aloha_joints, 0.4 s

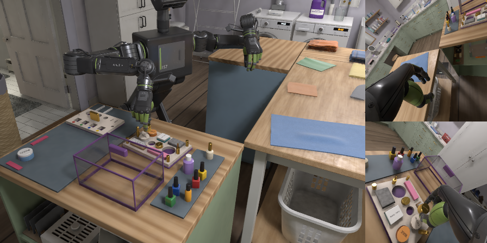R joints 113 68 -108 119 62 -90 91, 462 -357 102, -1 0 -100, 75 -67 -1, 13, tips 15 28 124, 15 66 125, 6 45 62, -10 43 56, -22 42 51. L joints 77 68 -41 125 88 -90 29, 400 250 204, 1 0 -100, -91 42 -1, 32, tips 15 -23 124, 24 -70 125, 7 -70 125, -10 -41 66, -21 -39 60. Torso joints 355. Base. Camera 1352 -825 698, -70 50 -50, 58 82 1
[1.339, 1.192, -0.723, 2.180, 1.536, -1.572, 0.503, 0.33, 0.015, -0.023, 0.124, 0.024, -0.070, 0.125, 0.007, -0.070, 0.125, -0.010, -0.041, 0.066, -0.021, -0.039, 0.060, 1.976, 1.193, -1.891, 2.072, 1.086, -1.565, 1.590, 0.13, 0.015, 0.028, 0.124, 0.015, 0.066, 0.125, 0.006, 0.045, 0.062, -0.010, 0.043, 0.056, -0.022, 0.042, 0.051, 0.355, 0.000, 0.000, 0.000]

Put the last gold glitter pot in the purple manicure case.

[1.343, 1.191, -0.721, 2.178, 1.539, -1.575, 0.503, 0.34, 0.015, -0.023, 0.124, 0.024, -0.070, 0.125, 0.007, -0.070, 0.125, -0.010, -0.041, 0.066, -0.021, -0.039, 0.060, 1.886, 1.143, -1.936, 2.059, 1.006, -1.495, 1.683, 0.00, 0.017, 0.044, 0.119, 0.017, 0.051, 0.120, 0.007, 0.045, 0.062, -0.010, 0.043, 0.056, -0.022, 0.042, 0.051, 0.354, 0.000, 0.000, 0.000]
